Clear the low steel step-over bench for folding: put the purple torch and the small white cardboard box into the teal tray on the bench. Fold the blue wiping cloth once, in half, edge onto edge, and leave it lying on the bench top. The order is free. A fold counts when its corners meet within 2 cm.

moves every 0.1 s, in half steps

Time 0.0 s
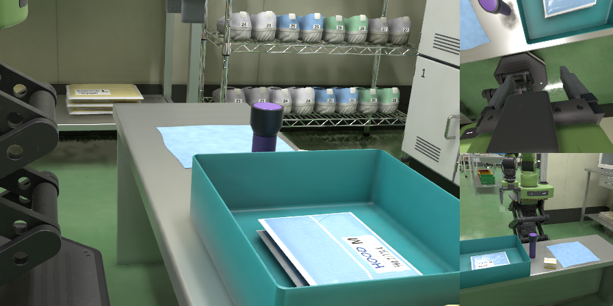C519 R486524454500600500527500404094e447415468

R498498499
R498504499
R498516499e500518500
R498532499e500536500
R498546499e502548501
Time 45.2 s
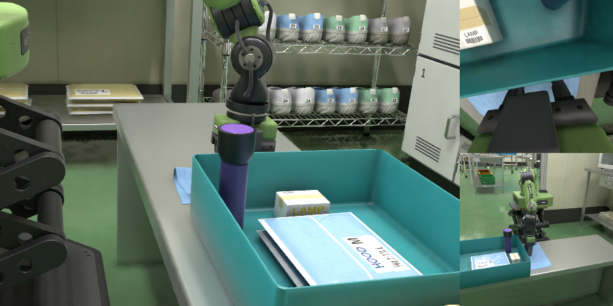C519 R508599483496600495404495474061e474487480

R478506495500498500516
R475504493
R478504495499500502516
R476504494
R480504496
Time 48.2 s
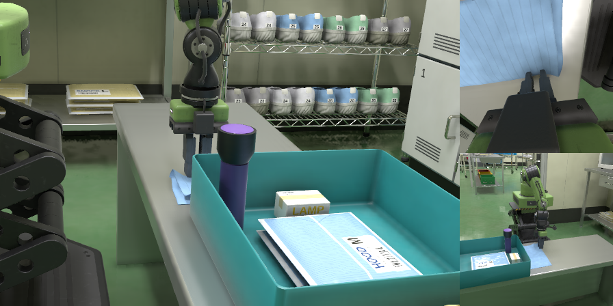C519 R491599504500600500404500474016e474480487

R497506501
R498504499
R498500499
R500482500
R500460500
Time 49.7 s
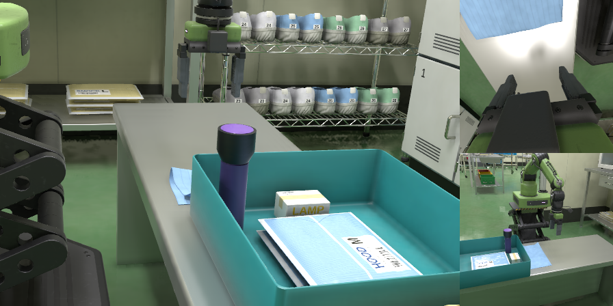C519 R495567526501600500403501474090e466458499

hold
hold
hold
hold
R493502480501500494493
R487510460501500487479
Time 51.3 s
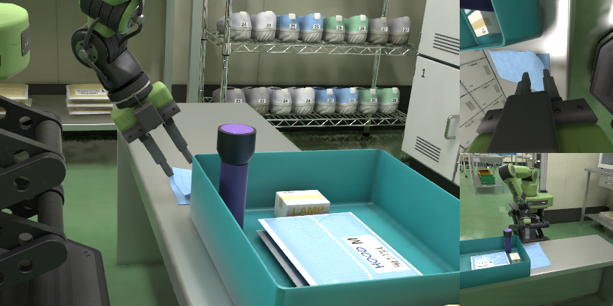C519 R485588479556583507421556476028e465480449

R502534444504500476500
R507524459502500481500
R507506479501500487500
hold
R502498501
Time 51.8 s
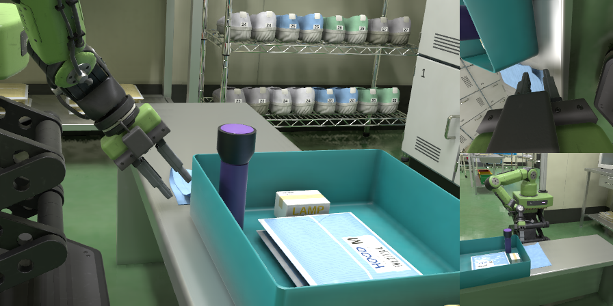C519 R486592472565576507427564476028e445501423

hold
hold
R504496502494490498487
R506496502487478494500e485506489
R506498501482468492500
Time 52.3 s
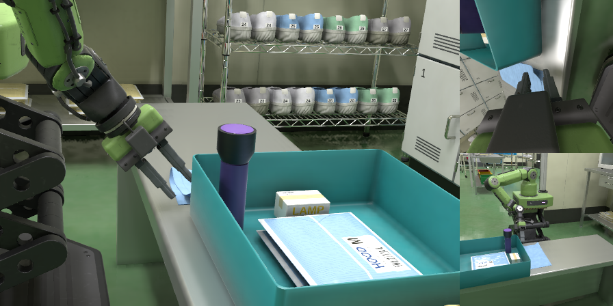C519 R486592472565575509430564468028e444502421

R508498501478462491500
R509498504477460488500
R509498504480462487500
R510500502482470490500
R514504504486476492500
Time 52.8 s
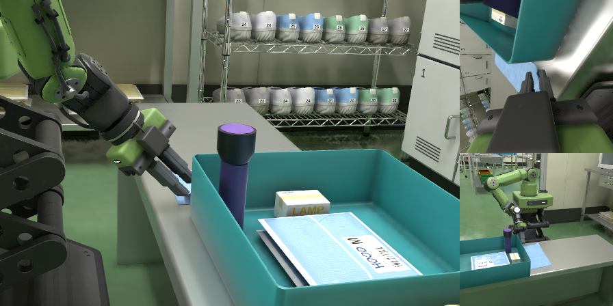C519 R489593473568571518454560434015e440504419

R517514507489484495500
R517520507493492497500
R509512504
R502502501500500500485
hold
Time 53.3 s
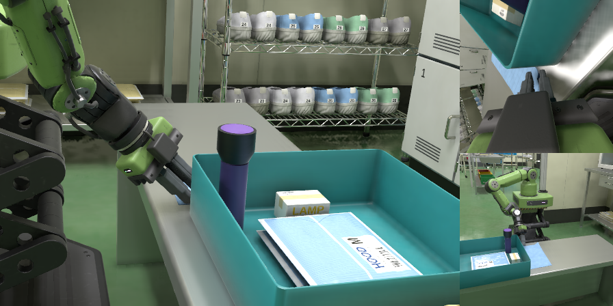C519 R492596474568571519459558429015e443507421

hold
hold
hold
hold
hold
hold
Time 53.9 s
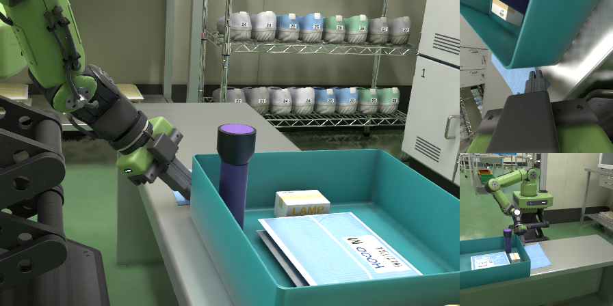C519 R492596474568571519459558429002e443507421

hold
hold
R503482508508500492500
R508466517517500486500
R515464526524502480500
R518472534527502479500e455560489
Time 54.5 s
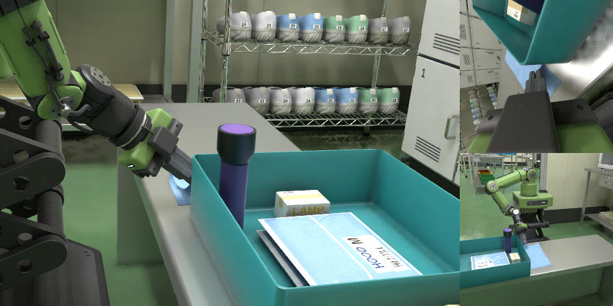C519 R494591477574562525464568436002e438511419

R521482537524500480500
R520490535520500483500
R511496520513500490500
R504496506
hold
hold
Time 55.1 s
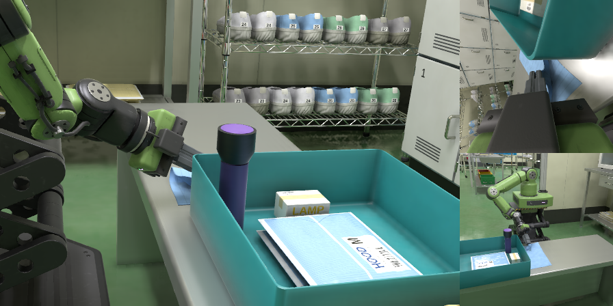C519 R498589484580549533473580447002e433521420

R497498501
R494500498497500501500
R486502483491500507500
R478506471484500513500
R473514467480500516500
R472522468480502516500
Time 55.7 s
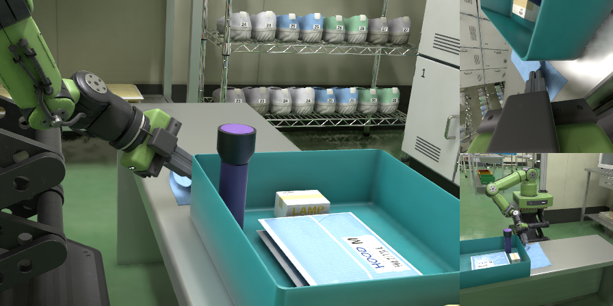C519 R494591478576558528467572439002e434515418

R477526473483504514500
R484526480486506512515
R491516492493504506512
hold
hold
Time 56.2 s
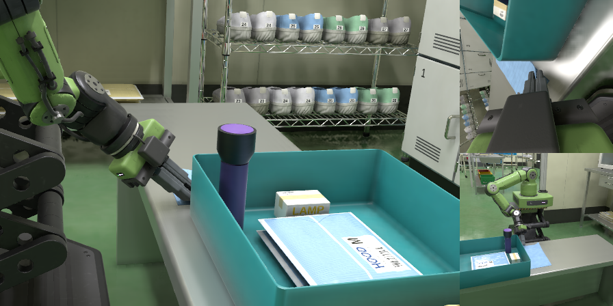C519 R490596474572566520460563434005e436514419

hold
hold
R494498498499500502504
R479494493501502503500
R467488490505506504508
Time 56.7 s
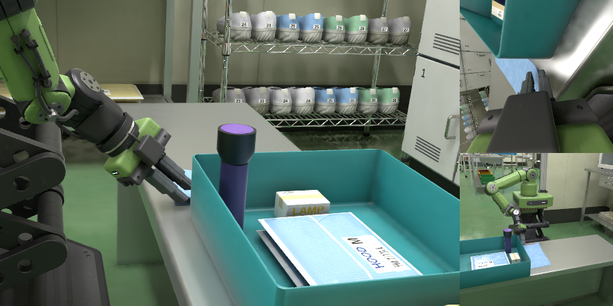C519 R487595473571567519458563435020e435513418

R466482492508510508500
R471476496510518513506
R474468504511526515500
R476466509511530515500
R483470510510526513500
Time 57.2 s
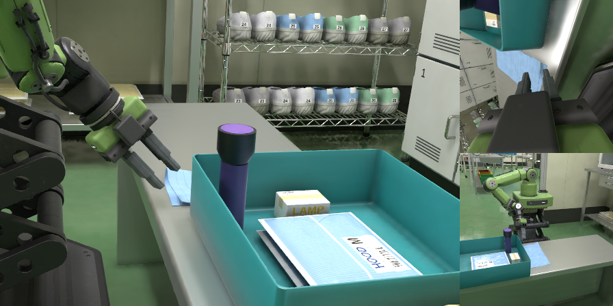C519 R480588474566574512438562452027e437506417

R490478509507520509500
hold
R497496501500502500505
R498498499500500500500
hold
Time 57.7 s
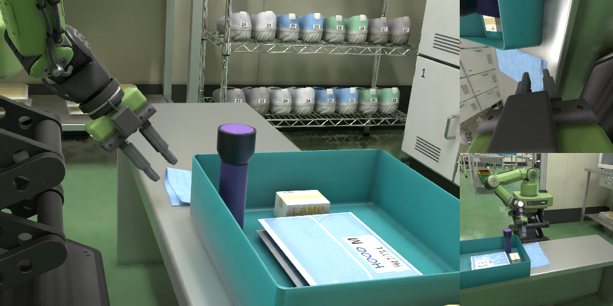C519 R479586474564576509434561457027e443501420

hold
R500498500500500500505
hold
hold
R499480513501502507513
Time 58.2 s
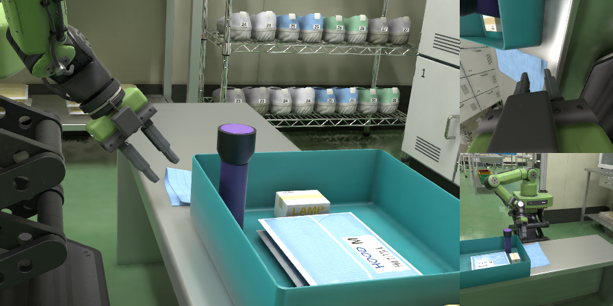C519 R479586475564577509433561458032e444500421

R500458526503504514536
R506444533503504519500
R507440534502506520500
R508436536502508520537
R512430544502508525500
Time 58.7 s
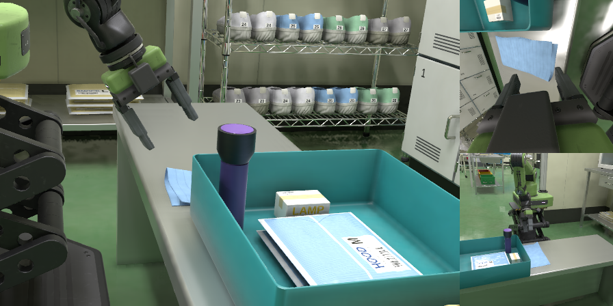C519 R481571484550586509422550463081e467462466

R514428549503508529516
R514434548501508529500
R509448539501506522500
R504470521501502513500
R501488507
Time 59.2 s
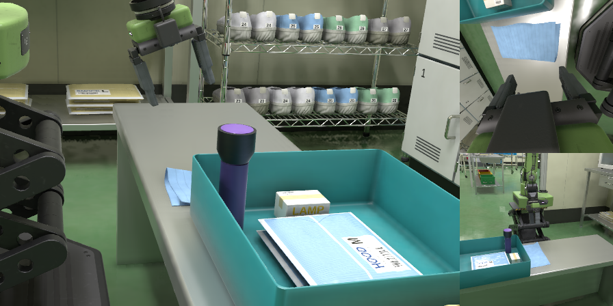C519 R484559494533594509412534467090e456440488

hold
hold
hold
hold
hold
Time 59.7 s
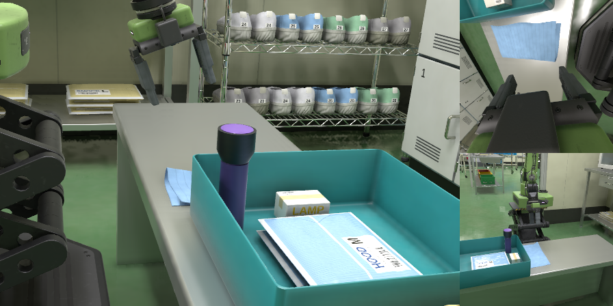C519 R484559494533594509412534467090e455439489

hold
hold
hold
hold
hold
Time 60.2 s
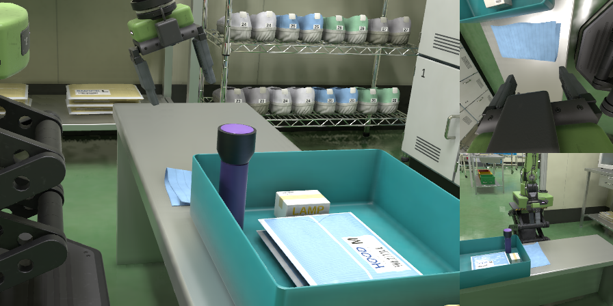C519 R484559494533594509412534467090e455439489

done
